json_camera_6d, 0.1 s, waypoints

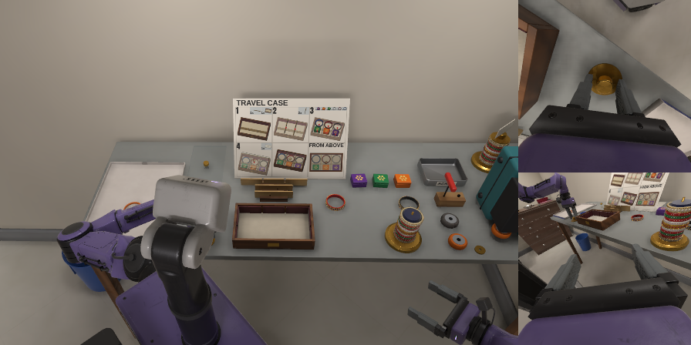R 428 332 1038, -68 -34 65, 71 -51 48, 94. L -180 208 1308, 2 71 71, -94 26 -23, 43. Base. Camera 1858, -2 -70 -71
{"right": {"position": [0.428, 0.332, 1.038], "rotation": [-0.167, -0.790, -0.590, 0.712, -0.511, 0.482], "gripper": 0.094}, "left": {"position": [-0.180, 0.208, 1.308], "rotation": [0.348, 0.661, -0.665, -0.937, 0.258, -0.234], "gripper": 0.043}, "base": [0.000, 0.000, 0.000]}

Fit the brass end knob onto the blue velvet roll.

{"right": {"position": [0.429, 0.331, 1.038], "rotation": [-0.173, -0.790, -0.589, 0.707, -0.516, 0.484], "gripper": 0.094}, "left": {"position": [-0.180, 0.211, 1.311], "rotation": [0.348, 0.661, -0.665, -0.937, 0.259, -0.233], "gripper": 0.043}, "base": [0.000, 0.000, 0.000]}
